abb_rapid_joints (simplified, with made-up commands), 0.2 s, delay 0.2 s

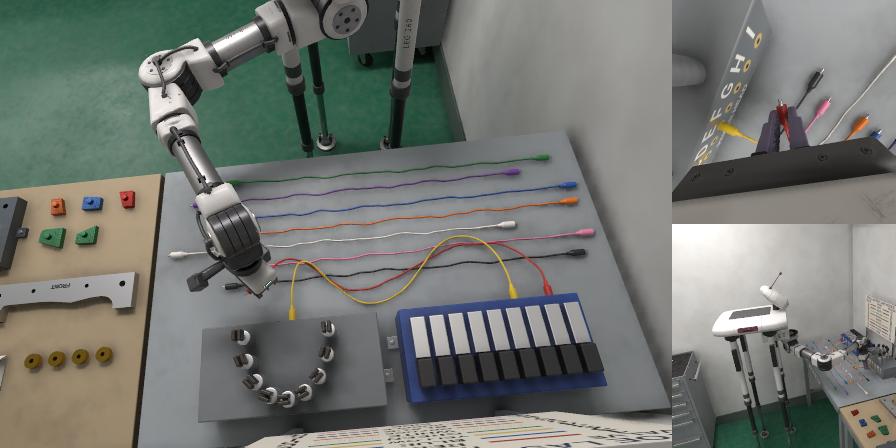R joints 61 88 -86 100 79 -92 74, 779 -124 74, 14 -10 -98, -59 -81 0, 13. Torso joints 598. Base. Camera 945 106 824, -38 -10 -92, -10 99 -6
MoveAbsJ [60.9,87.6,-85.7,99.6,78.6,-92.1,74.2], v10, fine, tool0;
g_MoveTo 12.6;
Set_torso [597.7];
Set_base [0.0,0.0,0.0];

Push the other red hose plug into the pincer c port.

MoveAbsJ [58.4,86.8,-85.9,106.5,79.5,-89.7,58.7], v200, fine, tool0;
g_MoveTo 0.0;
Set_torso [599.9];
Set_base [0.0,-0.1,0.0];
